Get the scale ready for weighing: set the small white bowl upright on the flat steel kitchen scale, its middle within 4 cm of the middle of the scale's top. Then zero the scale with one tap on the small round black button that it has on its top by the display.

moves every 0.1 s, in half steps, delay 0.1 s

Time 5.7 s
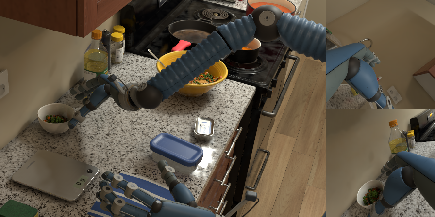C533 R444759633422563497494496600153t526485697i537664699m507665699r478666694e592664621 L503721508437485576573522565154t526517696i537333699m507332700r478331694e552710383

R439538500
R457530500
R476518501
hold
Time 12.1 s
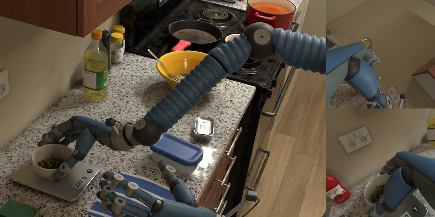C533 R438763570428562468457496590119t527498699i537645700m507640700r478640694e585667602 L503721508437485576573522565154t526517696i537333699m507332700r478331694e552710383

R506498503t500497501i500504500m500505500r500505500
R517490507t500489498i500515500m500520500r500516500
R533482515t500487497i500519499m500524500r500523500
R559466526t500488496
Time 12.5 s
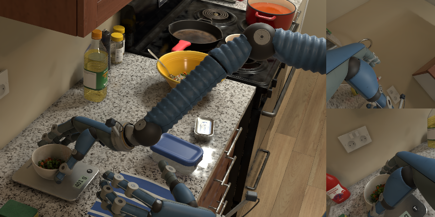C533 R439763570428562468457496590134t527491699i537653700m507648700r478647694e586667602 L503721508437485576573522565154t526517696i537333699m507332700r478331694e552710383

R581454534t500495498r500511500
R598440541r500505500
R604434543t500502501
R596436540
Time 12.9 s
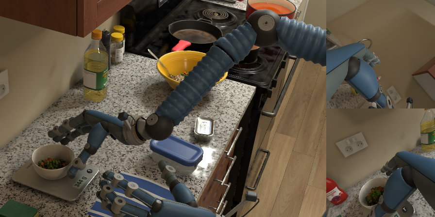C533 R448758574427561469458496591153t527481696i537665699m507667700r478668694e589658610 L503721508437485576573522565154t526517696i537333699m507332700r478331694e552710383

R583442533e541440560
R558460524
hold
R514488506
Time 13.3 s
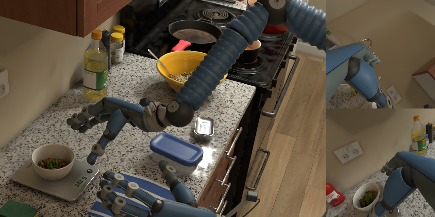C533 R461749580427561469458496591153t527483696i537665699m507667700r478669694e596647620 L503721508437485576573522565154t526517696i537333699m507332700r478331694e552710383

hold
hold
hold
hold
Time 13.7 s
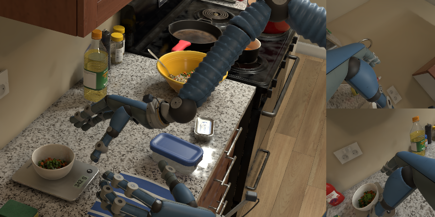C533 R462748580428562468457496590153t527483696i537665699m507668700r478669694e597645621 L503721508437485576573522565154t526517696i537333699m507332700r478331694e552710383

hold
R504496500
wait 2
Rt508504502i501506498m500501500
Rt554537502i503523490m500514498r499504498
Rt590585482i506539479m500535492r498519493
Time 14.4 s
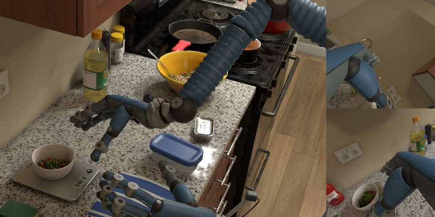C533 R463748580428562468457496590153t532485697i537668698m507668700r478669694e597645621 L503721508437485576573522565154t526517696i537333699m507332700r478331694e552710383

Rt585627450i509556459m501559477r495534485
Rt527639426i507542466m501553473r493550470
Rt480603438i504524478m501538474r494543469
Rt467555466i501508491m500518484
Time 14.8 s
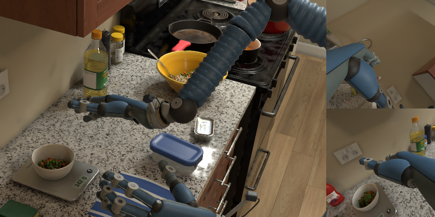C533 R462748580428562469458496591071t626629639i546721664m508731676r472714672e597645621 L503721508437485576573522565154t526517696i537333699m507332700r478331694e552710383

Rt484514493i499499501m500507494
Rt494491509i490467525m499467523r500488511
Rt489467520i486415541m499390532r503421536
Rt472446518i488377531m501341482r509354505
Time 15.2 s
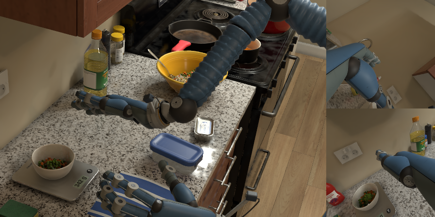C533 R463748580428562468457497590031t597655628i540702680m507723681r470723664e597645621 L503721508437485576573522565154t526517696i537333699m507332700r478331694e552710383

Rt453432502i496394509m503369435r511355443
Rt454442490i500440495m503437430r508415422
Rt470464490m501487466r503477448
Ri500497498m501497489r501497485
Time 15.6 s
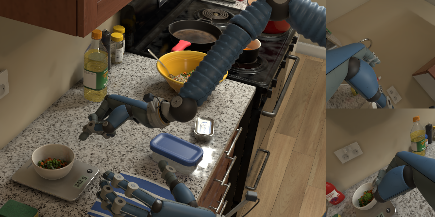C533 R463748580429562468457497590000t554583638i532575698m510570629r481565620e597645622 L503721508437485576573522565154t526517696i537333699m507332700r478331694e552710383

Rt486493492i500501500m500500493r500500491
R512500496507496501500t495497497i499504501
R527504486519488501500t496497497i500499500r500501495
R534512478530482502500t498499498m500500499
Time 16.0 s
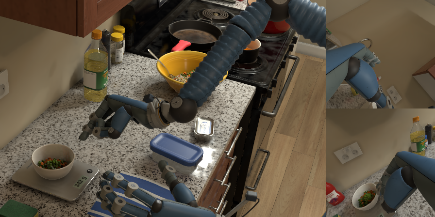C533 R463748580429562468456495590000t538571630i531581699m510570621r482564608e597645621 L503721508437485576573522565154t526517696i537333699m507332700r478331694e552710383

R534522475539476505500r500500499
R525532478540474504500
R517540484542472503500
R509542486542472503500
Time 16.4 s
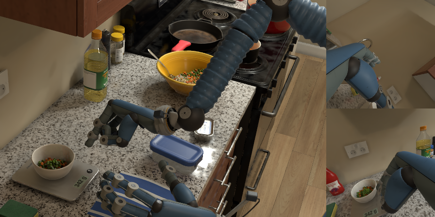C533 R467752577431567472446478581000t537571629i532577698m510570620r482564607e596644618 L503721508437485576573522565154t526517696i537333699m507332700r478331694e552710383

R506544490542474503500
R503544492543474504500
R503548492542474503500
R502550495538476503500
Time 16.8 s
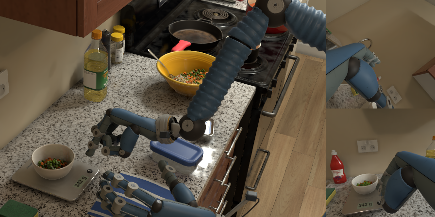C533 R468759575433571478436460566000t537571629i532577698m510570620r482564607e593646613 L503721508437485576573522565154t526517696i537333699m507332700r478331694e552710383

R501554497530482502500
R502552499519488501500
R502548499510494502500
R503542501
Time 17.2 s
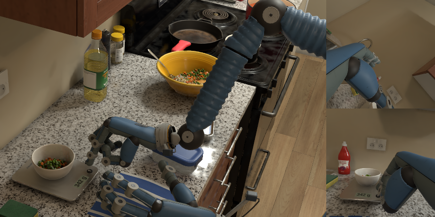C533 R468768575435574483430451552000t537571629i532577698m510570620r482564607e591651609 L503721508437485576573522565154t526517696i537333699m507332700r478331694e552710383

R503536501
R504528503
hold
R505500502i499503501
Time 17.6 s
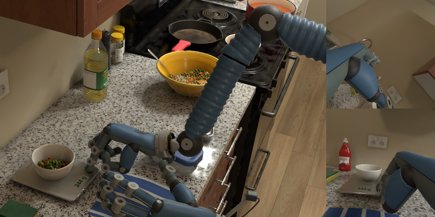C533 R467773575434573483431449551000t537571629i532577698m510570620r482564607e589656609 L503721508437485576573522565154t526517696i537333699m507332700r478331694e552710383

R504484503i499504501
R511458503
R522426507i499503501
R545400508i501497499
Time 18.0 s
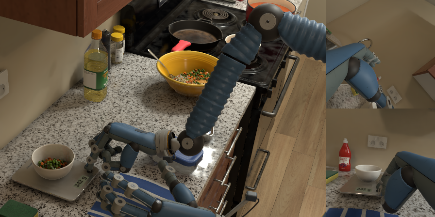C533 R468771575434574484431450551000t537571629i531581699m510570620r482564607e589656609 L503721508437485576573522565154t526517696i537333699m507332700r478331694e552710383

R570388508i501496499
R588388508i501495499e549396533
R595396509i500499500
R594410511i500499500
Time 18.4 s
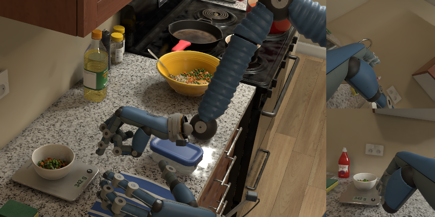C533 R477755576434573484431449552000t537571629i532577699m510570620r482564607e595641612 L503721508437485576573522565154t526517696i537333699m507332700r478331694e552710383

R586426509
R569444507i500499500
R545464504i500499500
hold
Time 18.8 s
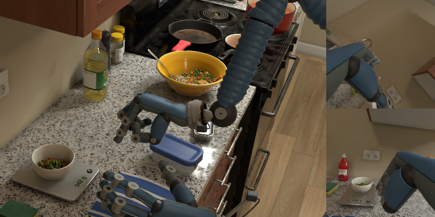C533 R489744578434573484431449552000t537571629i532577699m510570620r482564607e602628616 L503721508437485576573522565154t526517696i537333699m507332700r478331694e552710383

hold
hold
hold
hold
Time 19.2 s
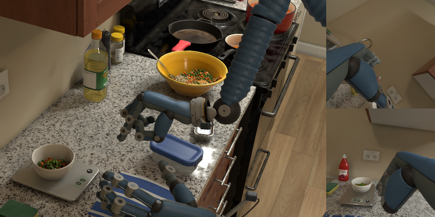C533 R491743578434574484431450552000t537570629i532577698m510570620r482564607e604625617 L503721508437485576573522565154t526517696i537333699m507332700r478331694e552710383

Rt500501503i499505501m500500501
Rt499498527i498521505m499502517r500499508
Rt495471560i498552507m498517549r499504540
Rt489428566i504578501m497561573r496546579
Rt492421541i506566497m498592559r495589577
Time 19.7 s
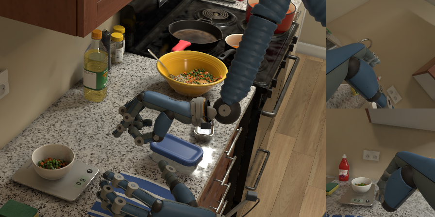C533 R491743578434574484431450551008t534559673i530609705m509576654r482563632e604625617 L503721508437485576573522565154t526517696i537333699m507332700r478331694e552710383

Rt496443510i504534495m499580529r496589545
Rt499474496i504517495r501562509
Rt499489497m500513499r501526498
Ri502512497r501513498
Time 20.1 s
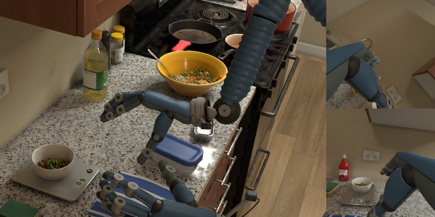C533 R491743578434574484431450551149t527487697i536657701m507666700r477660695e604625617 L503721508437485576573522565154t526517696i537333699m507332700r478331694e552710383

hold
Rt500499500m500501500
hold
hold
